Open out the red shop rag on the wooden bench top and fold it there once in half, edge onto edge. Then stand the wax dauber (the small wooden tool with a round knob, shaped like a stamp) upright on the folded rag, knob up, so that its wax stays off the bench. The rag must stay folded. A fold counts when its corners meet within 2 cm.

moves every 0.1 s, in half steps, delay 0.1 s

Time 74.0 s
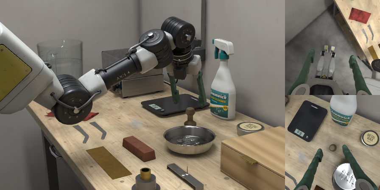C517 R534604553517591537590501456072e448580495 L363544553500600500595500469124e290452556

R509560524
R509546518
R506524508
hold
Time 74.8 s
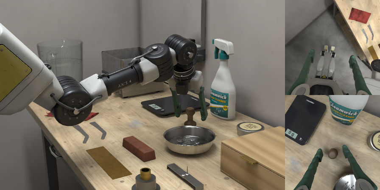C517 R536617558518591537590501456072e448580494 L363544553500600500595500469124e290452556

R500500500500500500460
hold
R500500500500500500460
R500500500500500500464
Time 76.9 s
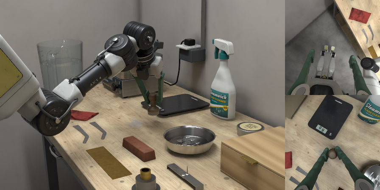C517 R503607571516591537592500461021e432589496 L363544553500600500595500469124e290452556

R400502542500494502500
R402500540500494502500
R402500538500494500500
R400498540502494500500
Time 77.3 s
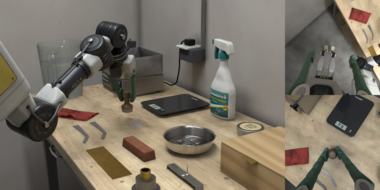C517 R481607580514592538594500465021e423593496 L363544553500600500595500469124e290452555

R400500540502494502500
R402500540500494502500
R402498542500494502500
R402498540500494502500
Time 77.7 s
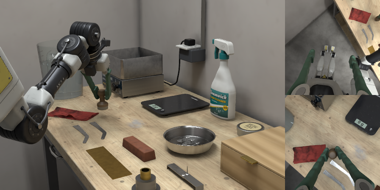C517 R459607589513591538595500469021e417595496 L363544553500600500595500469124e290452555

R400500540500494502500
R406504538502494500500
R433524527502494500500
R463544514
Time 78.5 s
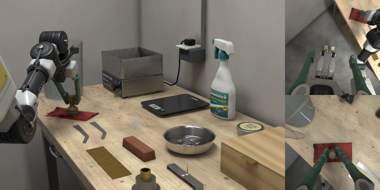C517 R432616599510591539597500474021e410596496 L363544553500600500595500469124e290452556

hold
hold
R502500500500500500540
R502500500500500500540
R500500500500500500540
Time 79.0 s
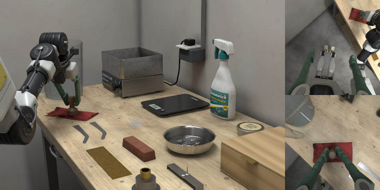C517 R432616599511591540597500474021e410597495 L363544553500600500595500469124e290452556

R500500500500500500540
R500500500500500500540
R500500500500500500531
hold
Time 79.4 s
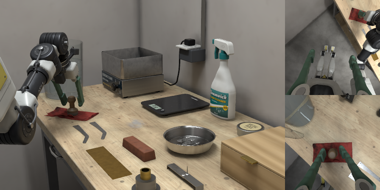C517 R432616599511591540597500474056e410597495 L363544553500600500595500469124e290452556

hold
R498496498
R496476492502500500500
R497454484504500498500
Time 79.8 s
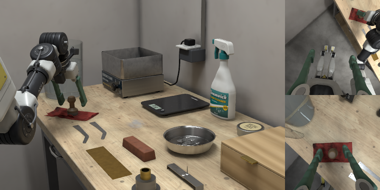C517 R432616599511591540597500474073e410597495 L363544553500600500595500469124e290452556

R495438478508500498500
R495426478508500498500
R495416482508500498500
R497418486508500498500
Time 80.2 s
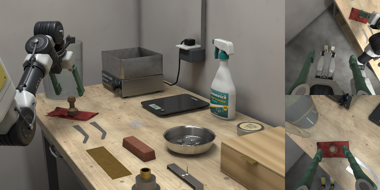C517 R431603595512589545597500474073e410597495 L363544552500600500595500469124e290452556

R498450492506500498500
R498484496
hold
hold
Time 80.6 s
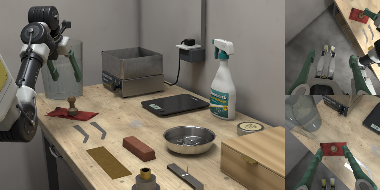C517 R431591592513586549597500474073e411596497 L363544553500600500595500469124e290452556

hold
hold
hold
hold
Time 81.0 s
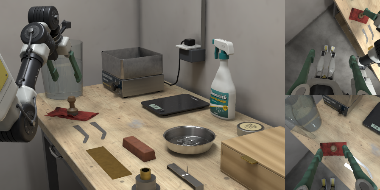C517 R431591592513586549597500474073e411595497 L363544553500600500595500469124e290452556

hold
hold
hold
hold
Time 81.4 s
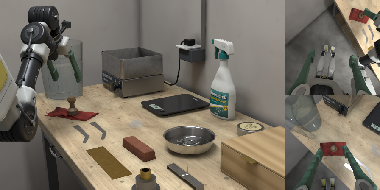C517 R431591592513586549597500474073e411595497 L363544553500600500595500469124e290452556

done
